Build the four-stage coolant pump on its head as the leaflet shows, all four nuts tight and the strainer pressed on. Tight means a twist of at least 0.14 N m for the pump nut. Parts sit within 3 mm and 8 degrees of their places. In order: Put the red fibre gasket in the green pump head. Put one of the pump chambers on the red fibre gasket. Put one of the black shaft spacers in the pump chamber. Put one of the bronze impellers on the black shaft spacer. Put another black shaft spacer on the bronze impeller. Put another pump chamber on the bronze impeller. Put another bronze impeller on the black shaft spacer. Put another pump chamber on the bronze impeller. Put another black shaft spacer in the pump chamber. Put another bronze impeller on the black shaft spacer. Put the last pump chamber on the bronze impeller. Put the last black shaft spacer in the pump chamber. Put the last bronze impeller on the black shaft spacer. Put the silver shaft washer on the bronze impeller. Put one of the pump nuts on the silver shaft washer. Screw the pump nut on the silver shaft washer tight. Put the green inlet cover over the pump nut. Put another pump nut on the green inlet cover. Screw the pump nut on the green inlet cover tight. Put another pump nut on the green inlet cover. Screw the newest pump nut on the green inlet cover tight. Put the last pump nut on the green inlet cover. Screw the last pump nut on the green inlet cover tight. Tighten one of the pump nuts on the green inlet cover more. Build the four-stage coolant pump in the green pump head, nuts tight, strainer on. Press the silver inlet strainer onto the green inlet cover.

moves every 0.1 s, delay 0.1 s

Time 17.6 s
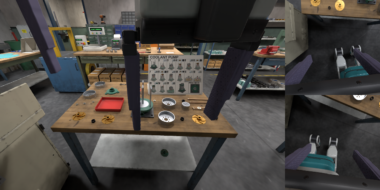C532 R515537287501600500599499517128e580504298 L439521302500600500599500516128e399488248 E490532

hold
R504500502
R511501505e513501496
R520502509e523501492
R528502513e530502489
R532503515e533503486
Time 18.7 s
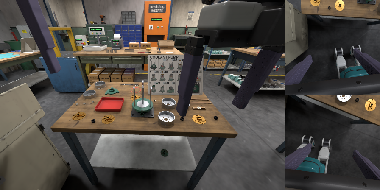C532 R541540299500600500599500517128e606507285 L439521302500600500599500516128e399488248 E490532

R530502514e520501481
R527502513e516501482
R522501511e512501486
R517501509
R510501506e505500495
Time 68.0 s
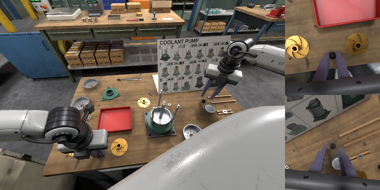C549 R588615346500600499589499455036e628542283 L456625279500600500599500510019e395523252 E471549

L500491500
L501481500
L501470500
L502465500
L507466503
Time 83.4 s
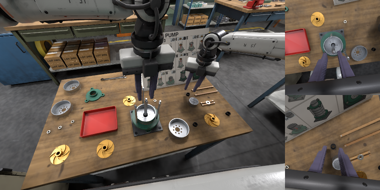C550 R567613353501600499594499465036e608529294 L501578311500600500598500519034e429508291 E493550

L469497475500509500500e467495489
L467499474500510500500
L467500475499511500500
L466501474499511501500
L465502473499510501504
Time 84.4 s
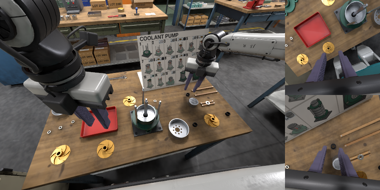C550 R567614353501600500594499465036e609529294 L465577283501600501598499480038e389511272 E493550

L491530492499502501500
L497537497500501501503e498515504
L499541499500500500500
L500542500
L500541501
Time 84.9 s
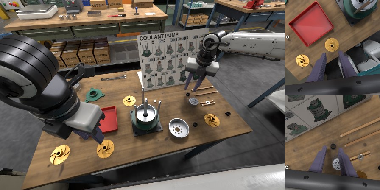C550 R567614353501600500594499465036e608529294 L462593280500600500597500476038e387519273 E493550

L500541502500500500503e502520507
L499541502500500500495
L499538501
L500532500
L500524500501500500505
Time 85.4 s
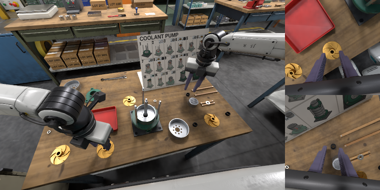C550 R567614353501600500594499465036e609529294 L461616280500600499597500476041e388531277 E493550

L500517500
L500509499
hold
hold
hold
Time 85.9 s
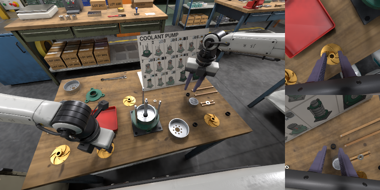C550 R567614353501600500594499465036e609529294 L461624280500600500597500476036e389536278 E493550

hold
hold
L499500501500500500493
L498500502500500500484
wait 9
L500492500
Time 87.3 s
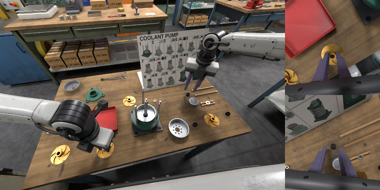C550 R567614353501600500594499466036e609529294 L461624281500600500597500476021e388536277 E493550

L500482499
L500472499
L500465500e497478495
L501464502500499500500
L505466504500497500500
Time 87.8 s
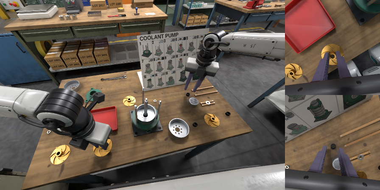C550 R567613353501600499594499466036e609528294 L461610281500600501597500476021e387526275 E493550

L508468507500494500500
L511469510499492500500
L512468512499491500500e512480506
L512468512500491500500
L513468513500491500500
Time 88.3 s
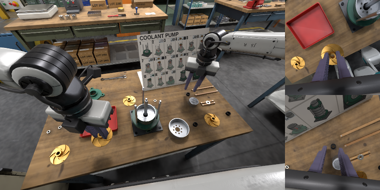C550 R567614353501600499594499465036e609529294 L466592285500600500599500490021e392517277 E493550

L512469513500491500500
L514469513500491500500
L516471513500492500500e517482504
L520479515500493500500
L524488517501494500500
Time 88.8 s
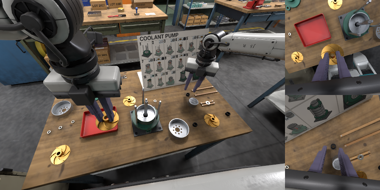C550 R567614353501600500594499466036e609529294 L473577292500600500600500505021e399509279 E493550

L527495518501496500500
L530500519500496500500
L531501520500496500500
L530501521501496499500
L529501522501496499500e530498509
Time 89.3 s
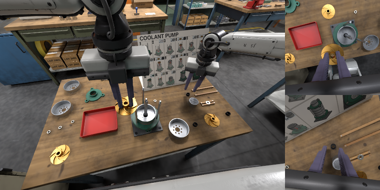C550 R567613353501600500594499465036e609529294 L490574303500600500599501515021e419507288 E493550

L528501521501497500500
L525503518501497500500
L519506514
L510510508500499499500
L503511502
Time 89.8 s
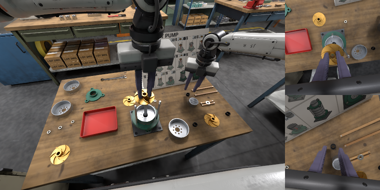C550 R567614353501600500594499465036e608529294 L502576312499600500598501520021e431508291 E493550

L500507500
hold
hold
hold
L500502500
L500504500
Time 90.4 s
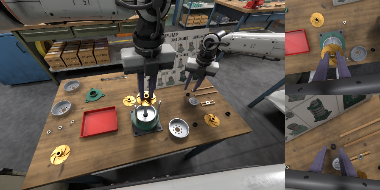C550 R567614353501600500594499466036e609529294 L503579313500600500598500520021e431510292 E493550

L500505500
L500505500
L500504499
L500503499
L500504500
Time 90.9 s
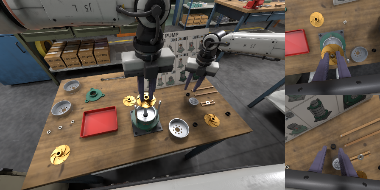C550 R567614353501600500594499465036e609529294 L503582312500600500598500520021e431511292 E493550

L500505501
L500505500
L500504500
hold
hold
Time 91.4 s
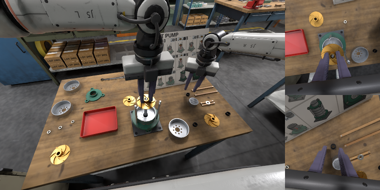C550 R567614353501600500594499465036e609529294 L503584313500600500598500520021e431512293 E493550

hold
L499504500
L500509500
L500513500
L500515500
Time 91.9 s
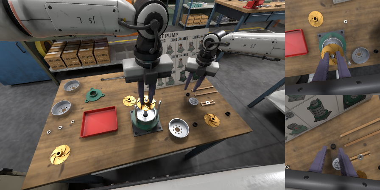C550 R567614353501600500594499465036e609529294 L503587313500600500598500520021e431513293 E493550

L500517500
L500518500
L500518500
L501517501
L501517501
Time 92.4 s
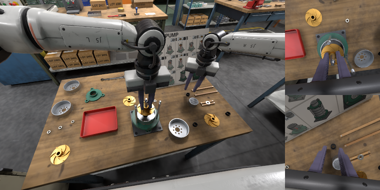C550 R567614353501600500594499466036e609529294 L503597313500600500598500520021e431518294 E493550

L500517500e501505501
L500517500
L500514500
L500510500
L500507501
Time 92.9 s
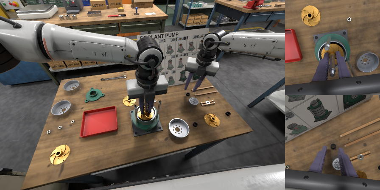C550 R567613353501600500594499466036e609529294 L503605313500600500598500520021e432521295 E493550

L500506501
L500504501
hold
hold
L500500500501500500511
hold
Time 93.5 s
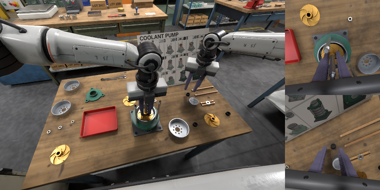C550 R567613353501600500594499465036e609529294 L503608313500600500598500520021e432523296 E493550

hold
hold
hold
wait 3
L500499500
L501491500
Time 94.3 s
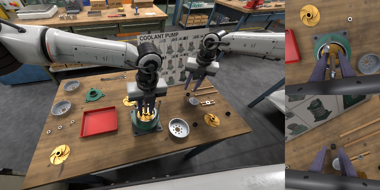C550 R567613353501600500594499465036e609529294 L503608313500600501598500520032e432523295 E493550

L501480500
L501469500
L500461500
L499458499
L498459499
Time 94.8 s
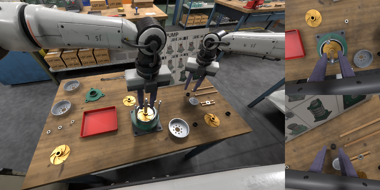C550 R567613353501600500594499465036e609529294 L503592313500600501598500520032e431517294 E493550

L495463500
L490469502499500500509
L479481503e482489493
L468493504500500500518
L461499505
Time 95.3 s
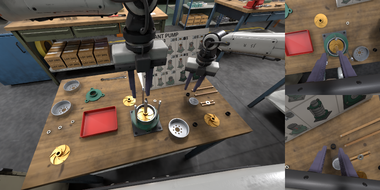C550 R567614353501600500594499466036e608529294 L496577313501600500598499520047e426509291 E493550

L459502505500500501508
L458504506
L458504505500499500509
L458504505
L458504505500500501509
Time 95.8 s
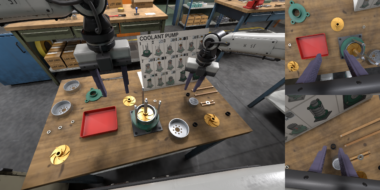C550 R567614353501600500594499466036e609529294 L471578317501600501598499521067e403512283 E493550

L458503504e472504483
L458503504500500500508
L457504505
L457505506499500501509
L458504506
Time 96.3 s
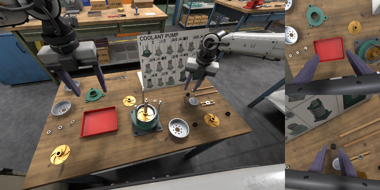C550 R567614353501600500594499466036e609529294 L450580319501600501598499521093e390515275 E493550

R500501500500500500503 L457504506500499501508e481505481
R500503499 L457504506
R501505499500500500494 L458503506501500500505
R502509499 L461508505
R503512499 L463514506
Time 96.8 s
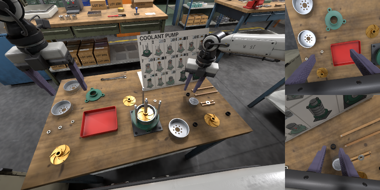C550 R567615353501600500594499466039e609529294 L426582323501600501598499521106e380519264 E493550

R502513499 L465521506
R500512500 L466526505
R499511500 L467528504e493509491
R500510499 L468528505
R500508500 L470528505
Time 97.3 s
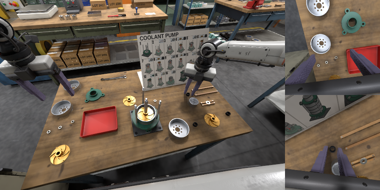C550 R567622353501600499594499465030e609532294 L407595325501600501598499521106e374525258 E493550

R500505500501500500488 L472530505
L479534504
L487536502
L495535501
L499532501
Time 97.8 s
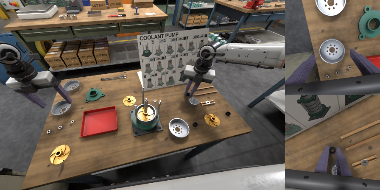C550 R567623353501600500594499466020e609533294 L396613327501600501598499521106e372532256 E493550

L501525500
L501517500
L501508500
L500502500
hold
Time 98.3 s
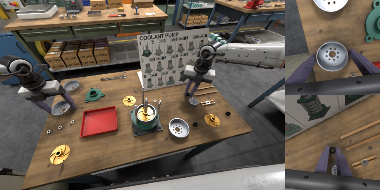C550 R567623353501600500594499465020e609533294 L396623327500600501598499521106e373536258 E493550

hold
L500500501500500500480
L500499502
hold
hold
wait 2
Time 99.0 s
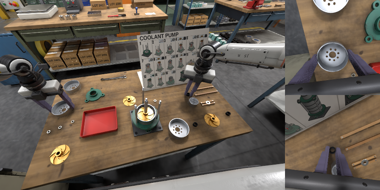C550 R567623353501600500594499465020e609533294 L396623328500600501598499521090e373536258 E493550

L500500500500500500495
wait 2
L499492500
L499482500
L501470500e499486498
L504464499
L508464499
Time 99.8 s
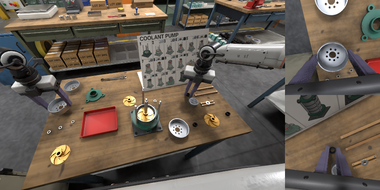C550 R567624352501600500594499465020e609533294 L396613328500600502598499521090e372533256 E493550

L513468498
L521473498
L527477497
L531480496
L535481496
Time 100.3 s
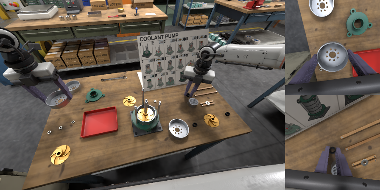C550 R567624353501600500594499465020e609533294 L407600326500600501598500521090e373529257 E493550

L537483495
L536484494e510488512
L535483495
L535483495
L536484494
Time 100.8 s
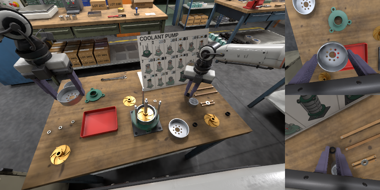C550 R567624353501600500594499465020e609533294 L426590323500600501598500521090e378523264 E493550

L536484493
L535484493
L535485494
L536484494e519486514
L536484495
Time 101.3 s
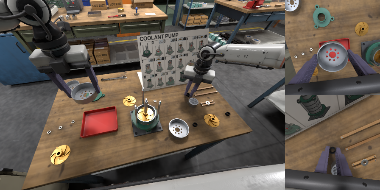C550 R567624353501600500594499465020e609533294 L446582319500600501598500521090e386518272 E493550

L536485495
L536487495
L536489495500500500500
L537492494
L538495495e527491513
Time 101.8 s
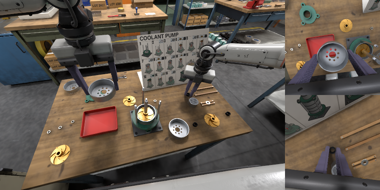C550 R567623353501600500594499465020e609533294 L466575316500600501598500521090e399511280 E493550

L538498495
L538499495
L540499496
L540500496
L539500496e533496508
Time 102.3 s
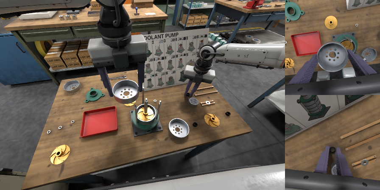C550 R567623353501600500594499465020e609533294 L488574314500600501598500521090e416508287 E493550

L535499497
L529499498
L518504500
L508508500
L502506500
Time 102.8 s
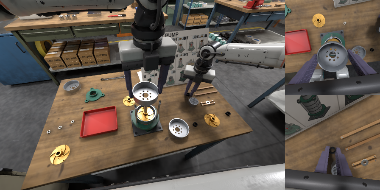C550 R567623353501600500594499465020e609533294 L503576312500600501598500521090e431508291 E493550

hold
hold
hold
L500504501
L500509501
L500514501
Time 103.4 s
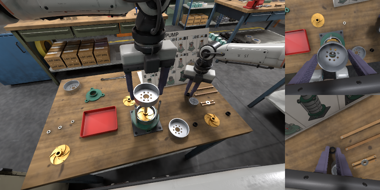C550 R567623353501600500594499465020e609533294 L503577313500600501598500521090e431508291 E493550

L501518501
L501520500499500500500
L500519500
L500520500
L500520500e500506502
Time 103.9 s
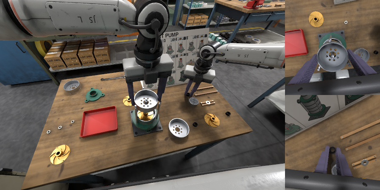C550 R567623353501600500594499465020e609533294 L503587313500600500598500522090e431513293 E493550

L500520500
L500520499
L500518499
L500515499
L500511500
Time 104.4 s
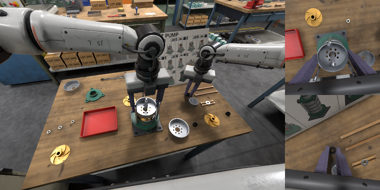C550 R567623353501600500594499465020e609533294 L503599313500600500598500522090e432518294 E493550

L500508500
hold
hold
L500499500
hold
hold
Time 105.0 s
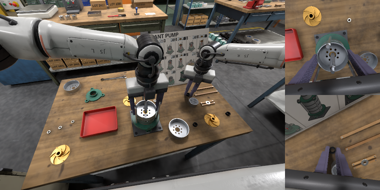C550 R567623353501600500594499465020e609533294 L503603313500600500598500521090e432520295 E493550

L501499500
hold
L501501500
hold
L500501501
L499501501500500500514
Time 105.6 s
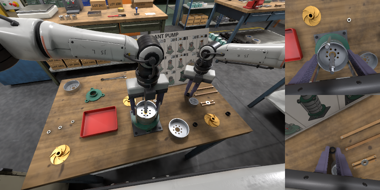C550 R567623353501600500594499465020e609533294 L503603313500600500598500521090e432521295 E493550

L499501500500500500510
hold
hold
hold
hold
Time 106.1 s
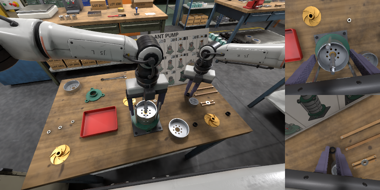C550 R567623353501600500594499465020e609533294 L503604313500600501598500521100e432521295 E493550

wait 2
E507498
E527490
E556479
E589467
E617456
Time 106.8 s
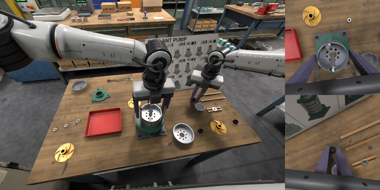C547 R584624341501600500588499452020e617534277 L515605311500600500600500507100e442522304 E501547

E637448
E647444
E647444
E635449
E614457
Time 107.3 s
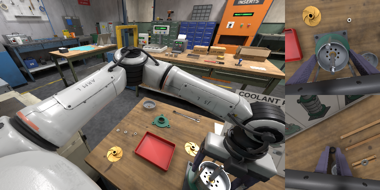C531 R637630251501600499531499405020e617540182 L566610276500600500577500437100e507528321 E545531

E584469
E550481
hold
hold
hold
